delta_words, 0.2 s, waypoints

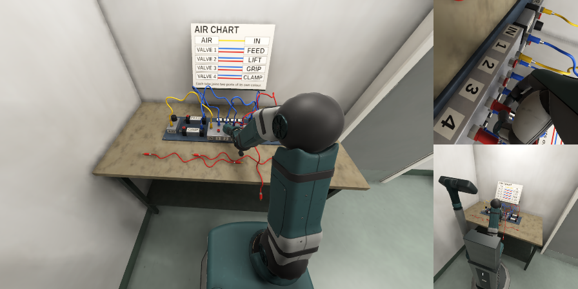R 102 547 611, 46 44 78, -87 4 49, 0, tips 18 36 106, 19 57 108, 6 45 62. Base. Head 0 49. Camera 1473, 0 75 66, 100 0 0

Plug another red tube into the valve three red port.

R up 1 close 1t499500500i500499500m500500500 B500500500 E500500
